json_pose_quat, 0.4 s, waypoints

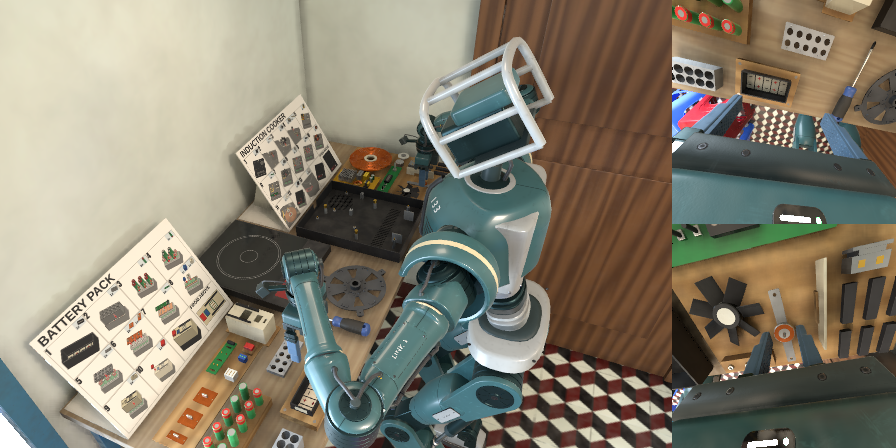R 303 -540 829, 0 0 -100, 4 -100 0, 34. L 313 312 971, 0 -1 -100, 1 -100 1, 110. Base. Camera -62 909 1856, 34 -69 -64, -91 -41 -4
{"right": {"position": [0.303, -0.540, 0.829], "rotation": [0.001, 1.000, 0.022, -0.001], "gripper": 0.034}, "left": {"position": [0.313, 0.312, 0.971], "rotation": [0.003, 1.000, 0.004, 0.000], "gripper": 0.110}, "base": [0.000, 0.000, 0.000]}

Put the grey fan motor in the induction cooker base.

{"right": {"position": [0.303, -0.540, 0.818], "rotation": [-0.004, 1.000, 0.018, 0.003]}, "left": {"rotation": [0.006, 1.000, -0.003, 0.002]}}
